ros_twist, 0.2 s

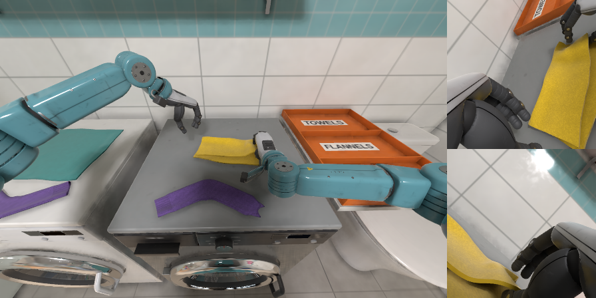R 638 -125 37, 66 0 -76, 76 -1 66, 27, tips 15 26 124, 22 67 126, 4 69 125. L 653 117 119, 0 -1 -100, -73 69 -1, 31, tips 15 -23 124, 21 -70 125, 4 -70 126. Base. Head 0 40. Camera 209 0 394, 76 0 -65, 0 -100 0

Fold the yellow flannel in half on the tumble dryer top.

right_twist: {linear: {x: -0.015, y: 0.001, z: -0.005}, angular: {x: 0.00, y: 0.00, z: 0.02}}
right_gripper: {position: 0.018}
right_thumb: {thumb_x: 0.001, thumb_y: 0.016, thumb_z: 0.000}
right_index: {index_x: 0.000, index_y: -0.022, index_z: 0.000}
right_middle: {middle_x: 0.000, middle_y: -0.017, middle_z: 0.000}
left_twist: {linear: {x: 0.000, y: 0.000, z: 0.000}, angular: {x: 0.00, y: 0.00, z: 0.00}}
left_gripper: {position: 0.032}
left_thumb: {thumb_x: 0.000, thumb_y: 0.000, thumb_z: 0.000}
left_index: {index_x: 0.000, index_y: 0.000, index_z: 0.000}
left_middle: {middle_x: 0.000, middle_y: 0.000, middle_z: 0.000}
cmd_vel: {linear: {x: 0.000, y: 0.000}, angular: {z: 0.00}}
head: {pan: 0.00, tilt: 0.00}
